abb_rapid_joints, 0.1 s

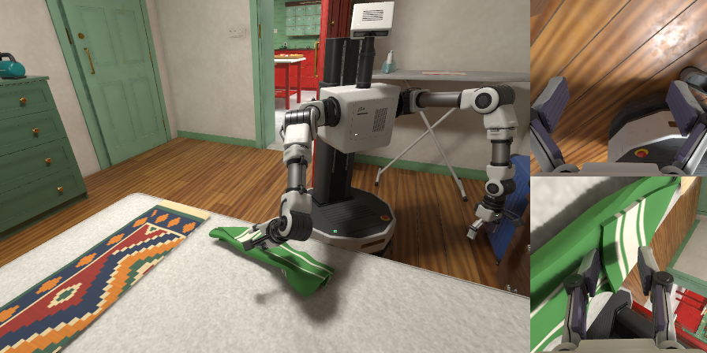R joints 106 35 55 -46 -89 57, 447 -641 568, -72 -26 -64, -61 -22 76, 39. L joints 107 0 90 0 -17 0, 563 248 407, 0 0 -100, 0 -100 0, 96. Torso joints 325. Camera 1101 -828 1122, -85 29 -45, 33 94 -3
T_ROB_R: MoveAbsJ [106.3,35.3,54.6,-45.6,-88.9,57.3], vmax, fine, tool0;
T_ROB_R: g_MoveTo 39.3;
T_ROB_L: MoveAbsJ [106.9,0.0,89.7,-0.2,-17.0,0.2], vmax, fine, tool0;
T_ROB_L: g_MoveTo 96.0;
Set_torso [324.7];

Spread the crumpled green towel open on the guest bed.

T_ROB_R: MoveAbsJ [107.9,37.2,57.3,-47.7,-87.9,58.1], vmax, fine, tool0;
